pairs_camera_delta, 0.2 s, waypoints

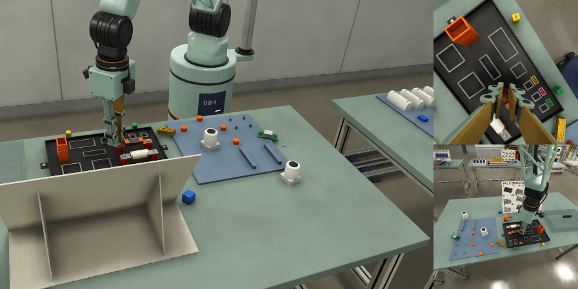R -309 -21 1341, -10 82 56, 34 -50 80, 13. Base. Camera 1617, 10 -82 -56

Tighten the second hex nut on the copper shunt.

position x=-1 y=+3 z=-5 rotation rx=+1.9 ry=-17.4 rz=-12.1 | base forward=+0 left=+0 turn_left=+0.0
